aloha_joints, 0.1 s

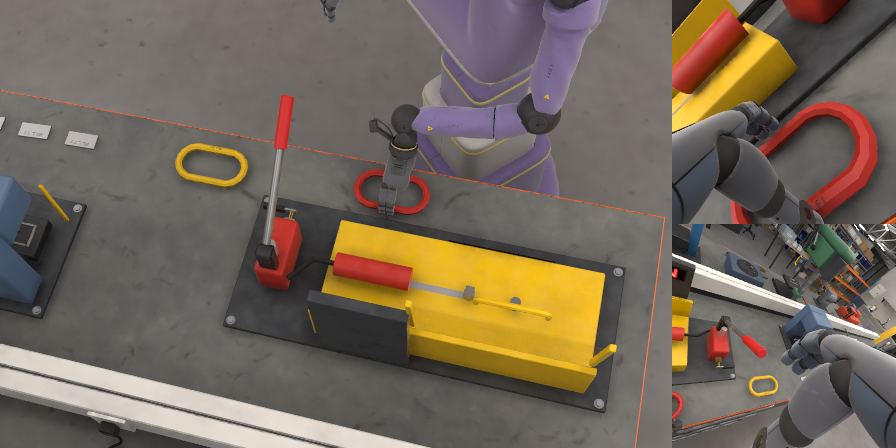R joints 117 4 -85 95 -100 95 -89, 410 59 1452, 0 0 -100, 100 0 0, 83, tips 17 -11 104, 26 92 107, 7 92 107. L joints 17 20 -45 84 -5 -81 89, 423 212 925, -8 -8 -99, -70 -70 11, 83, tips 19 5 105, 26 -106 97, 7 -106 97. Torso joints 603. Camera 923 1080 2916, -15 -39 -91, -86 51 -7
[0.294, 0.342, -0.791, 1.466, -0.094, -1.410, 1.556, 1.00, 0.019, 0.005, 0.105, 0.026, -0.106, 0.097, 0.007, -0.106, 0.097, 2.046, 0.065, -1.491, 1.666, -1.740, 1.655, -1.555, 1.00, 0.017, -0.011, 0.104, 0.026, 0.092, 0.107, 0.007, 0.092, 0.107, 0.603]

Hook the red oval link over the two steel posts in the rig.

[0.289, 0.344, -0.794, 1.476, -0.100, -1.418, 1.557, 1.00, 0.017, 0.014, 0.101, 0.026, -0.103, 0.098, 0.007, -0.105, 0.097, 2.046, 0.065, -1.491, 1.666, -1.740, 1.655, -1.555, 1.00, 0.017, -0.011, 0.104, 0.026, 0.092, 0.107, 0.007, 0.092, 0.107, 0.603]
